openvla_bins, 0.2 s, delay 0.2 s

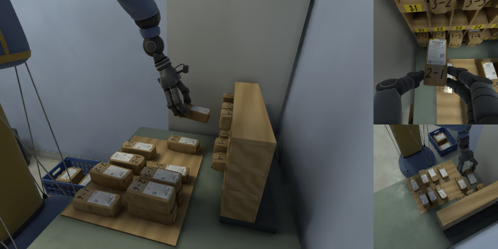R -4 -66 815, 44 83 34, -31 50 -81, 45, tips 0 -35 176, 15 33 178, -15 33 178. Base. Camera 503, 2 -88 -47

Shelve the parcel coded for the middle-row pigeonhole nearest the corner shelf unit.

149 130 133 124 122 121 51 128 128 128 128 128 128 128 128 128 128 128 128
